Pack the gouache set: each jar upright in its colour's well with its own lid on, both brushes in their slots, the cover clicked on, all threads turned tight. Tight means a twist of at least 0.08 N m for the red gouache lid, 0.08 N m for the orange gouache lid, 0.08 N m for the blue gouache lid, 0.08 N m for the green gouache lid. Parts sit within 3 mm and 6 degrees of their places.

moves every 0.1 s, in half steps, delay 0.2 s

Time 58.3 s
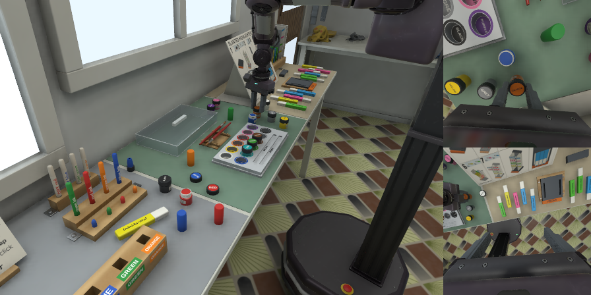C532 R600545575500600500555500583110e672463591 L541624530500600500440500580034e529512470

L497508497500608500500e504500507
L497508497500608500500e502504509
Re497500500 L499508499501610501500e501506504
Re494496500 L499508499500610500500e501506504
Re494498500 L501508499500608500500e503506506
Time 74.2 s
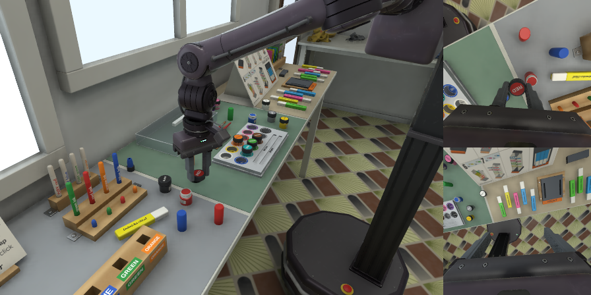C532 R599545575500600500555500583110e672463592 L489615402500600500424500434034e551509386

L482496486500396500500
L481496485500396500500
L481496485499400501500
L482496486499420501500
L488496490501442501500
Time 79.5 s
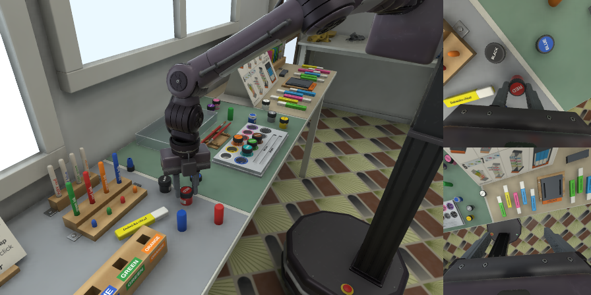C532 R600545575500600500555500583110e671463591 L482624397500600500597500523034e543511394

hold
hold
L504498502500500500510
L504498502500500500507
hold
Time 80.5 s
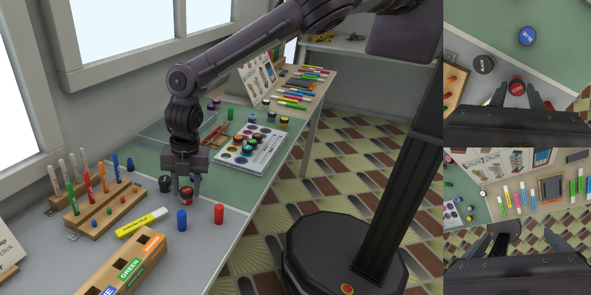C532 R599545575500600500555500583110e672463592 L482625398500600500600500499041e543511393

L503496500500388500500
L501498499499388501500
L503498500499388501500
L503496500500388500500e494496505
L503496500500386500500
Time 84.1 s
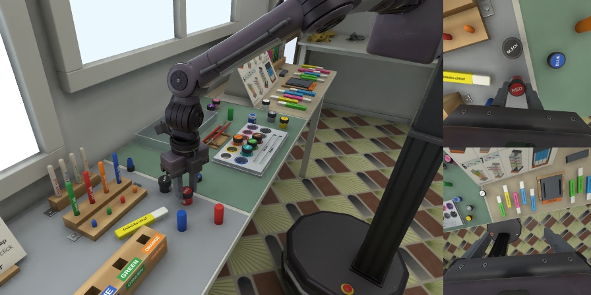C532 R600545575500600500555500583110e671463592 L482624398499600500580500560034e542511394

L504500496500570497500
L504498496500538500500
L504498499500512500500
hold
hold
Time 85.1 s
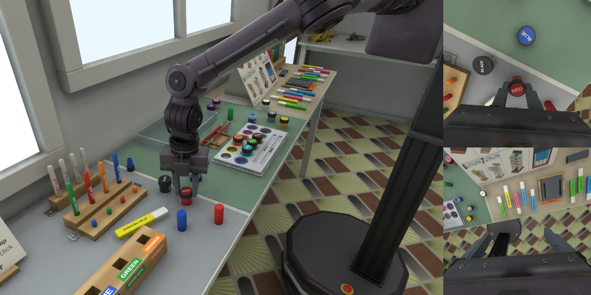C532 R599545575500600500555500583110e672463592 L482625398500600500600500492034e543511394

L524408541500496500500
L541430571500492500500
L555462599500488500500
L559484612500486500500
L560496613500484500500
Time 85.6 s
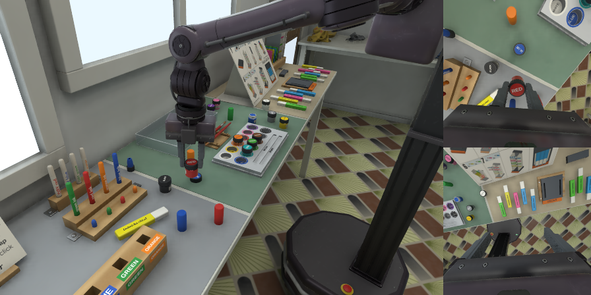C532 R600545575500600500555500583110e672463592 L487606406500600500600500495034e552508385

L560500613501482499500
L562498615501482499500
L562498612500482500500
L562498612500482500500
Re497500500 L562498612501482499500e448492556
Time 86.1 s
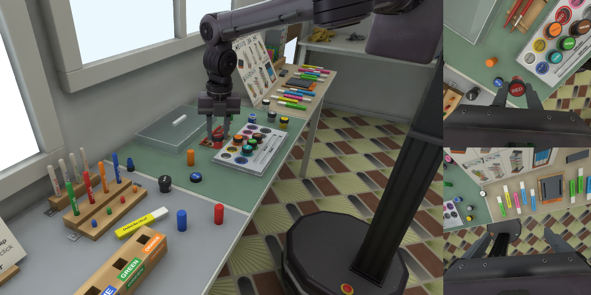C532 R599545575500600500555500583110e671463592 L502604438500600500599500510034e549508388

L560500613501482499500
L555504610501484501500
L556518600500486500500
L538532565500490500500
L519542529501494501500
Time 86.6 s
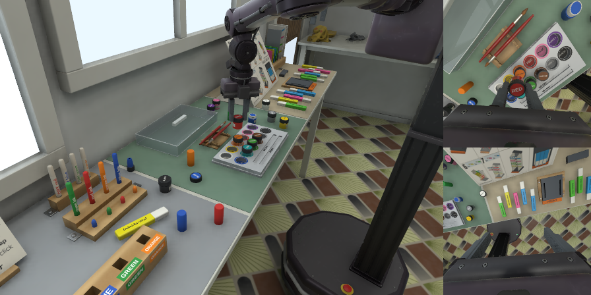C532 R599545575500600500555500583110e671463591 L518605469500600500596500526034e535506404

L507528505
L503508497
hold
hold
hold
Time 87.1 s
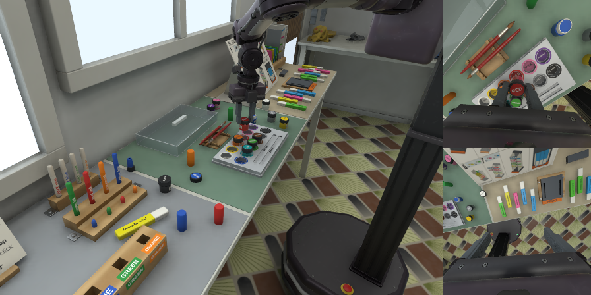C532 R599545575500600500555500583110e672463591 L524612478500600500595500531034e531509413

hold
L501498499
L500498497
hold
hold
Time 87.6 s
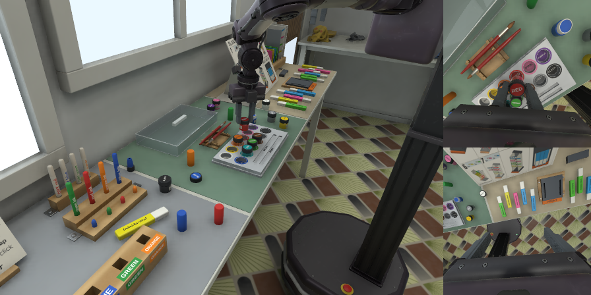C532 R599545575500600500555500583110e672463591 L523612478500600500595500531034e531509413

hold
L501528501
L501554501
L503554500e490514528
L503540500501500499510
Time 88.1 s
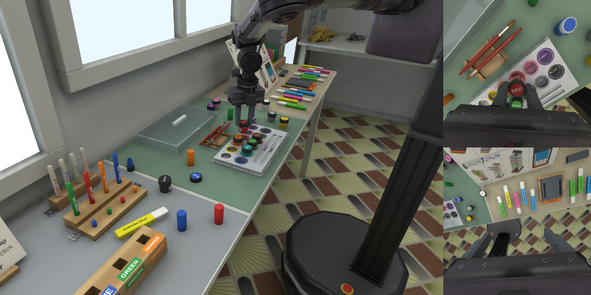C532 R600545575500600500555500583110e672463591 L523617478500600500595500531034e530510414

L503520500501500499507
hold
hold
hold
hold
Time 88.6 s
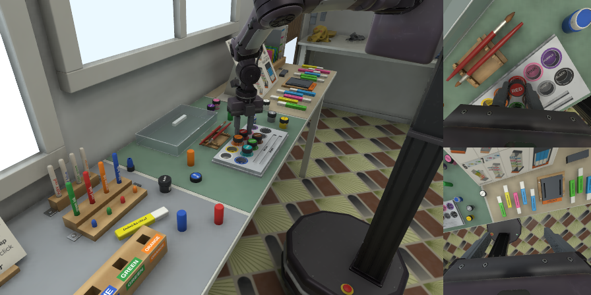C532 R600545575500600500555500583110e672463591 L523624478500600500595500531038e529512417

hold
hold
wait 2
L501462499
L501428499
L503430500
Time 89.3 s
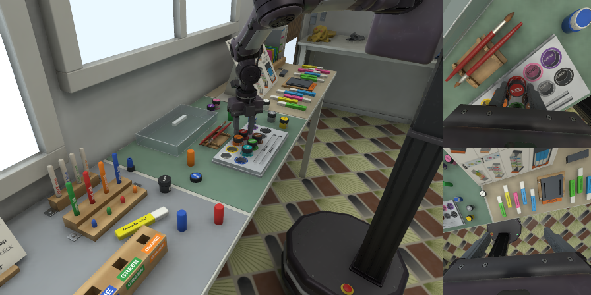C532 R600545575500600500555500583110e672463591 L523624478501600500595499531041e529512417

L501454507499494501503
L487478548496468498500
L471494589493440495505
L464500609492420494500
L466500607490410493500e482512622
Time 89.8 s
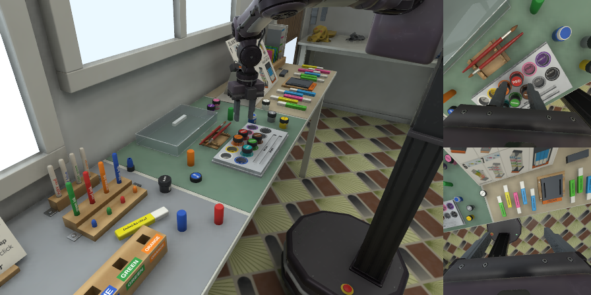C532 R600545574500600500555500583110e671463591 L522610482501600500591500541041e529508417

L469500599493406493500e492512613
L473498592495406491500e501510605
L473498589498406491500e509514595
L471498589499406490503
L469500591502406490500
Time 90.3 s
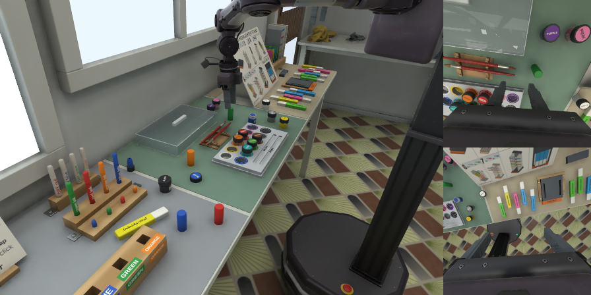C532 R599545575500600500555500583110e672463591 L512611511512599497530500595046e524511449

L466504593503406492500
L466504599503410492500
L469508596506418492500
L479520568506436495500e545522578
L487528533504460499500e532520547
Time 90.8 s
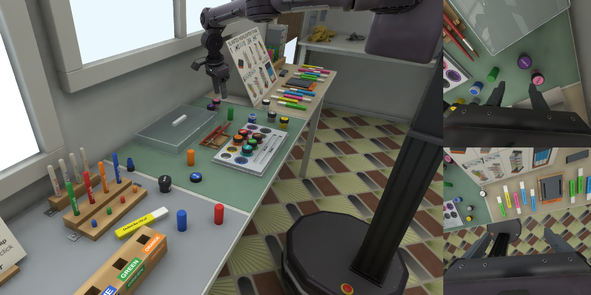C532 R599545575500600500555500583110e672463591 L503612537519598512444501583049e531519472

L493516510503482503500
L500504497501494501500
hold
L503498494
hold
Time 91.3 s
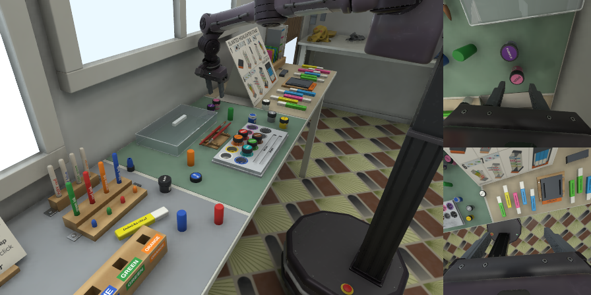C532 R600545575500600500555500583110e672463591 L499616548516597521420500560049e537523483

hold
hold
hold
L506518492
L506538492
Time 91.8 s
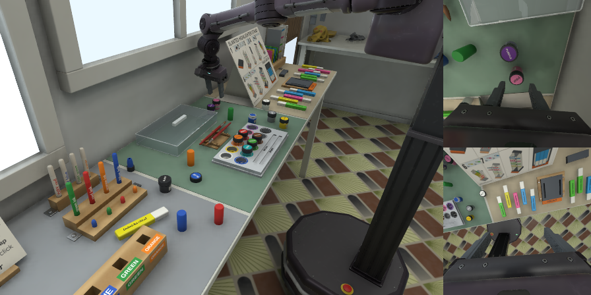C532 R600545575500600500555500583110e672463591 L499617548516597521420500560049e537523483

L507538493
L506526497
L506512495
L507502493
hold
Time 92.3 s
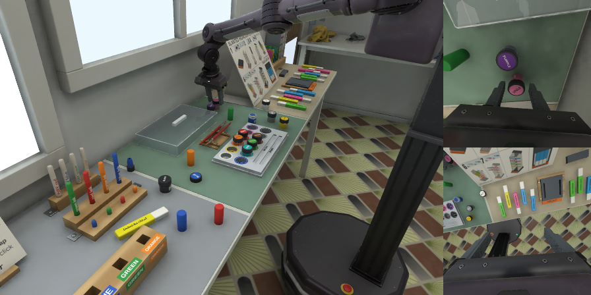C532 R600545575500600500555500583110e672463591 L499625548516597520420501560049e543529489

L506496495500500500480
hold
L506496495
hold
hold
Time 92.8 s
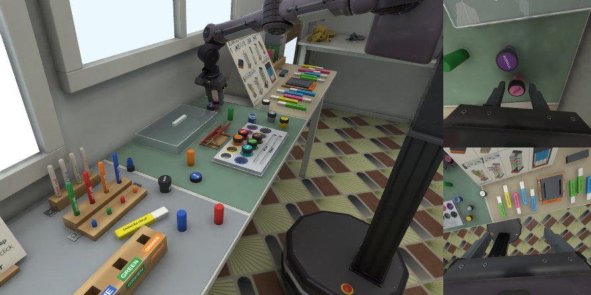C532 R600545575500600500555500583110e672463591 L499625548516597520420501560048e544529489

hold
hold
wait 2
L506484495e480484481
L506470495e465470467
L503462492e473474473
